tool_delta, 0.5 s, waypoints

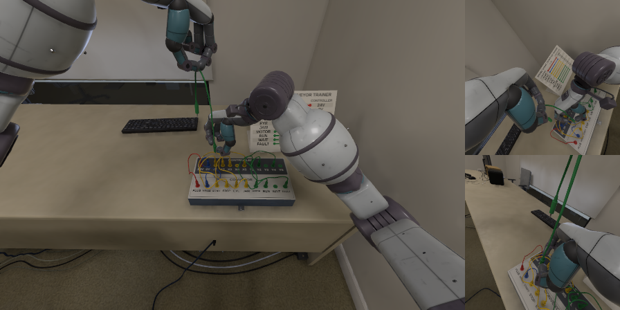R -55 375 405, -28 95 -17, -56 -1 83, 12, tips 24 35 134, 26 82 136, 9 54 93. L -81 141 419, 0 100 -1, -58 -1 -82, 0, tips 24 -49 134, 28 -65 136, 9 -56 78. Base. Head 0 45. Camera 628, 0 71 71, 100 0 0

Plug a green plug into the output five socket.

R503498500500500500493t500504500i500494500m500500500 L500500500t501495497i501505497m500500500 B500500500
